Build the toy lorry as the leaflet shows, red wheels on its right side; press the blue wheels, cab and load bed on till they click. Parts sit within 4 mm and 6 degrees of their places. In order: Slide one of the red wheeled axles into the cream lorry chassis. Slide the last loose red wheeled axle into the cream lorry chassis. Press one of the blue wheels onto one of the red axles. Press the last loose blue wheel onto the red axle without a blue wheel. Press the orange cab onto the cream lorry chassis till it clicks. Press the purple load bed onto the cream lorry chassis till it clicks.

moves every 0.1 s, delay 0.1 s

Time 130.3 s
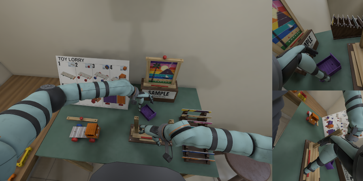C550 R515646300500600500419500558081t513490603i518589604m503590605e606597270 L514653348520594472419500441078t513506605i517415606m503416605e429584310 E506549

L501500499
hold
hold
hold
hold
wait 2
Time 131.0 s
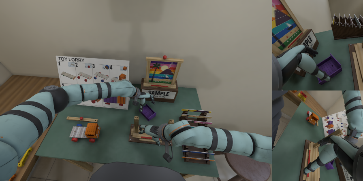C550 R515646300500600500419500558081t513490603i518589604m503590605e606597271 L516654348521594473420500440078t512506605i517415606m503416605e431585310 E506549

hold
L498499499
hold
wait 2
L499503499
L499509498
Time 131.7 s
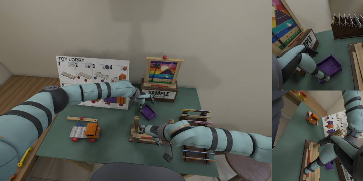C550 R515646300500600500419500558081t513490603i518589604m503590605e606597271 L516654348521594473420500440078t512506605i517415606m503416605e431585310 E506549

L500515496
L500520496500499500500
L500520497
L501517498
L500512498
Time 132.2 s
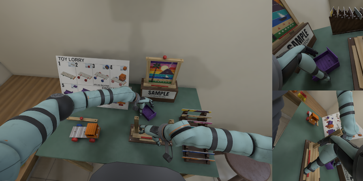C550 R515646300500600500419500558081t513490603i518589604m503590605e606597271 L516665347521594472421500439078t512506605i517415606m503416605e434591307 E506549

L500506499
L500502498
hold
L499498499
hold
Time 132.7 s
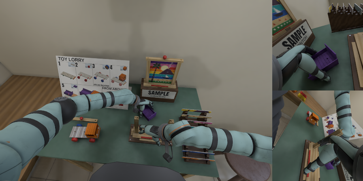C550 R515646300500600500419500558081t513490603i518589604m503590605e606597271 L516668347521594473421500439078t512506605i517415606m503416605e437594305 E506549

Lt500495500i500502500m500505500
hold
Lt500496500i500502500m500505500
Lt500496500i500503500m500505500
Lt500496500m500505500
Lt500496500i500503500m500505500
Lt500496500i500502499m500505500
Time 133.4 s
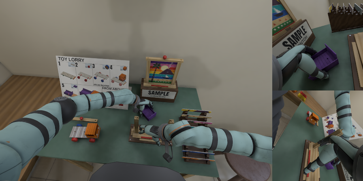C550 R515646300500600500419500558081t513490603i518589604m503590605e606597271 L516668347521594473421500439064t513499605i517420606m503424605e437594305 E506549

Lt500496500i500502499m500505500
Lt500496500i500503500m500502500
Lt500501500i500505500m500499500
Li500505500
Li500504500
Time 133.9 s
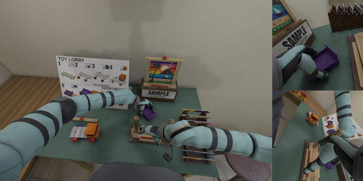C550 R515646300500600500419500558081t513490603i518589604m503590605e606597271 L516668347521594473421500439058t513497605i517426605m503426605e437594305 E506549

Lt500499500i501500500
Lt500492500i500503500m500503499
Lt501485500i500507500m500505499
L500496499t501482499i500511499m500506499
L500491499t501484499i500511500
L499482499t501483499i500512500m500507500e492486508
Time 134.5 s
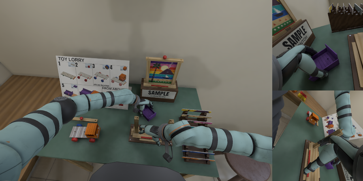C550 R515646300500600500419500558081t513490603i518589604m503590605e606597271 L516667347521594473421500439055t513495605i518427605m503427605e436594305 E506549

L499470499
L500461499
L500456498i499511499
L500454498
L500455499
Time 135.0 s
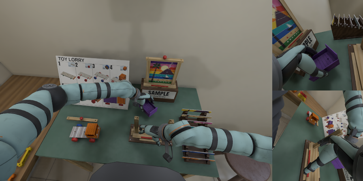C550 R515646300500600500419500558081t513490603i518589604m503590605e606597270 L516651347521594473421500439054t513495605i518428606m503428605e429582311 E506549

L500462499
L500473498
L500484498
hold
hold
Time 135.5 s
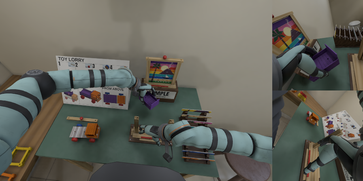C550 R515646300500600500419500558081t513490603i518589604m503590605e606597271 L516634347521594473421500439054t513495605i517428605m503428605e425572314 E506549

L499498499
hold
B499503500
B495512500
B489524500
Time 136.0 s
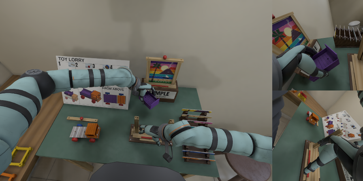C550 R515647300499600500419499558081t513490603i518589604m503590605e605597270 L516634346520594473421500439054t513495605i517428605m503428605e424572314 E506549

B484535499
B480544499
B477551500
B476554500
Lt500483498m501506499 B476553499
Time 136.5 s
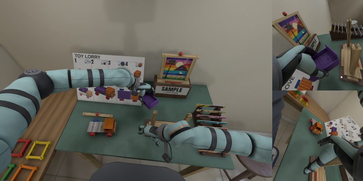C550 R515646300500600500419500558081t513490603i518589604m503590605e609597272 L516634346521594473421500439054t513495605i517428605m503428605e427571315 E506549

B478550499
B481543500
B485533500
B490522500
L505499500 B496510500
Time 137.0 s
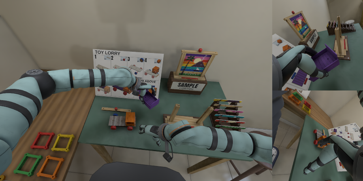C550 R516646301500600500419500558081t513490603i518589604m503590605e610597272 L517634347521594473421500439054t513495604i517428605m503428605e429572315 E506549

hold
hold
hold
hold
hold
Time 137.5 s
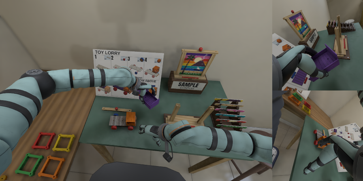C550 R515647300499600500419499558081t513490603i518589604m503590605e605597270 L516634346520594473421500439054t513495604i517428605m503428605e424572314 E506549

hold
hold
hold
L495499497500498500500
L486498493500495500500
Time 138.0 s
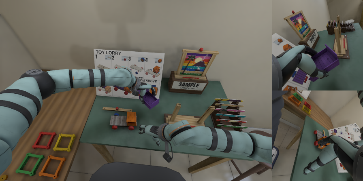C550 R515646300500600500419500558081t513490603i518589604m503590605e606597270 L516634346521594473421500439054t513495604i517428605m503428605e425572314 E506549

L475498488500491500500
L467499484500487500500
L464499483500483500500
L465499485500480500500
L466499486499479500500
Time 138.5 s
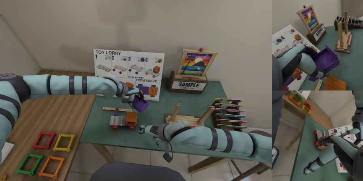C550 R515646300500600500419500558081t513490603i518589604m503590605e606597271 L500634340527594479438500422054t513495604i517428605m504428605e409571309 E506549

L467499486499478500500
L467501487500478500500
L467506487500479500500
L468518487500479500500
L470529488500480500500
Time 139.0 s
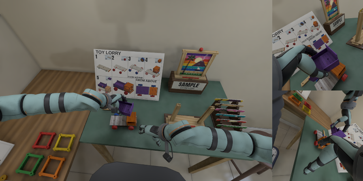C550 R515646301500600500419500558081t513490603i518589604m503590605e606597271 L482636334533594492475500403054t513495604i517428605m504428605e393578294 E506549

L477533490500484500500
L485533493500489501500
L493528496500494501500
L499521498
L501514499
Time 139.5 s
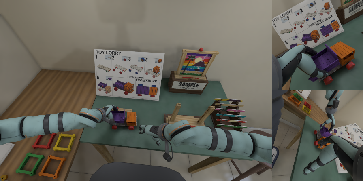C550 R515646301500600500419500558081t513490603i518589604m503590605e606597271 L472653331534594499497500400054t513495604i517428605m504428605e390590282 E506549

L500508499
L500503499
hold
hold
Lt502483499m500506499
hold
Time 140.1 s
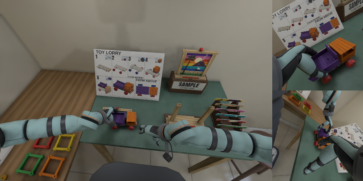C550 R515646301500600500419500558081t513490603i518589604m503590605e606597271 L472657331534594499497500400054t513495604i517428605m504428605e391593281 E506549

hold
hold
L501499499
L502500500e501498504
L502501501
L502502501
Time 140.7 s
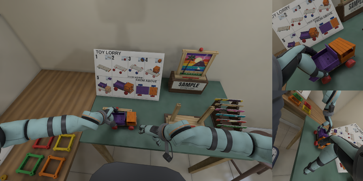C550 R515646301500600500419500558081t513490603i518589604m503590605e606597271 L473657331534594499497500400054t514495604i517428605m503428605e391593282 E506549

L503502501500501499500
L502502501
L502501500
L501501499t500482499i500511499
L500501499
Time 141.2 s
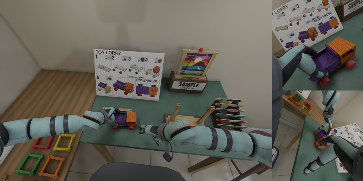C550 R515646301500600500419500558081t513490603i518589604m503590605e606597271 L474659332535594499496500400054t514495604i517428605m503428605e393594282 E506549

L500502499
L500503499
L500503499
L501502499
L501501499
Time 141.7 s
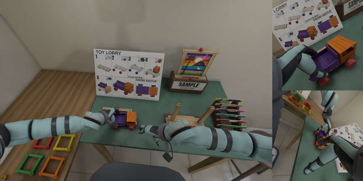C550 R515646301500600500419500558081t513490603i518589604m503590605e606597271 L474661332535594499496500400054t513495604i517428605m503428605e393595282 E506549

L500501499
hold
hold
hold
hold
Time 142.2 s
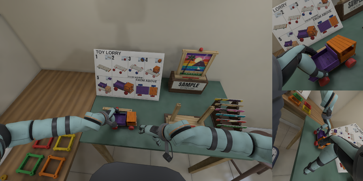C550 R515646301500600500419500558081t513490603i518589604m503590605e606597271 L474661332535594499496500400054t513495604i517428605m504428605e393595282 E506549

L500498499
hold
hold
hold
Lt501487500i500508500m499504500
Lt500496500i500503500m500501500
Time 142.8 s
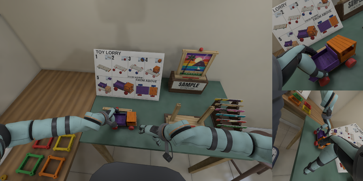C550 R515646301500600500419500558081t513490603i518589604m503590605e606597271 L474661332535594499496500400054t513495604i517428605m504428605e393595282 E506549

Lt500501500i500499500m500499500
Lt500501500i500499500m500499500
Lt500501500i500498500m500498500
Lt500502500i500498500m500497500
Lt500505500i500494500m500493500
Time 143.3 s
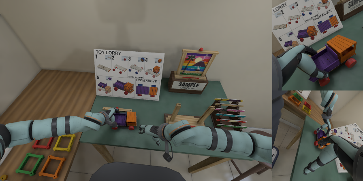C550 R515646301500600500419500558081t513490603i518589604m503590605e606597271 L474661332535594499496500400058t513498604i517426605m504427605e393595282 E506549

Lt500510500i500489500m500487500
Lt500512499i500487499m500486500
hold
Lm500496500
Lt500501500
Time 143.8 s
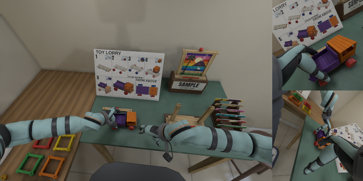C550 R515646301500600500419500558081t513490603i518589604m503590605e606597271 L474661332535594499496500400080t513509604i517412604m504411605e393595282 E506549

hold
hold
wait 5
L500496499
L500491499
L500482499
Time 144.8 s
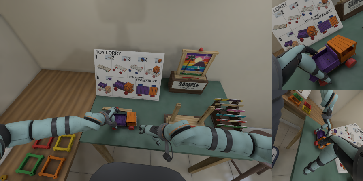C550 R515646301500600500419500558081t513490603i518589604m503590605e606597271 L474661332535594499496500400080t513510603i517411604m504410605e393595282 E506549

L499474498
L491468496
L481465493
L469466489e471462490
L461469486
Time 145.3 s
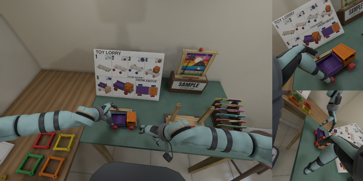C550 R515646301500600500419500558081t513490603i518589604m503590605e606597271 L469647330535594499496500400080t513510603i517411604m504410605e386586281 E506549

L467478488
L479486492499500500500
L490492496
L498497498
hold
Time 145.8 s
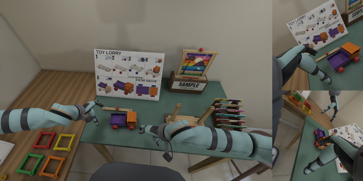C550 R515646301500600500419500558081t513490603i518589604m503590605e607597271 L455636326535594499496500400080t513510603i517411604m504410605e376570274 E506549

hold
hold
hold
hold
hold
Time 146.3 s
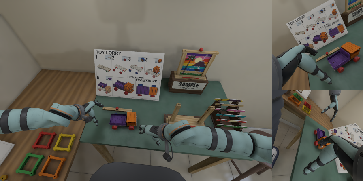C550 R515646301500600500419500558081t513490603i518589604m503590605e606597271 L455637326535594498496500400080t513510603i517411604m504410605e375570274 E506549

hold
hold
hold
hold
hold
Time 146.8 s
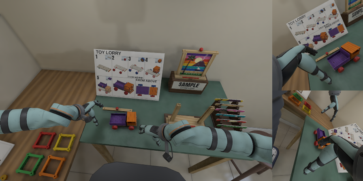C550 R515647301500600500419500558081t513490603i518589604m503590605e606597271 L455637326535594498496500400080t513510603i517411604m504410605e375570274 E506549

done
